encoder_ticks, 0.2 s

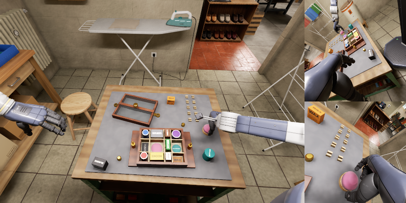R joints 63 81 -126 95 29 -47 91, 494 -336 51, 0 0 -100, 93 -37 0, 40, tips 15 9 125, 15 85 125, 7 43 74, -10 40 66, -22 39 60. L joints 70 68 -68 75 101 -104 -86, 430 363 211, 0 0 -100, 3 100 0, 96, tips 15 12 123, 21 -106 124, 4 -106 125, -13 -107 122, -28 -104 102. Torso joints 677. Base. Camera 113 -7 697, 67 -6 -74, -9 -100 0
2767,2972,618,3134,2379,1517,3084,40,15,9,125,15,85,125,7,43,74,-10,40,66,-22,39,60,2849,2824,1276,2896,3192,865,1072,96,15,12,123,21,-106,124,4,-106,125,-13,-107,122,-28,-104,102,677,0,0,2048

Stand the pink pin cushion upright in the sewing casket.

2766,2960,615,3126,2367,1519,3087,40,15,9,124,15,85,125,7,43,74,-10,40,66,-21,39,59,2849,2824,1276,2896,3191,866,1072,96,15,12,123,21,-106,124,4,-106,125,-13,-107,122,-28,-104,102,677,0,0,2048
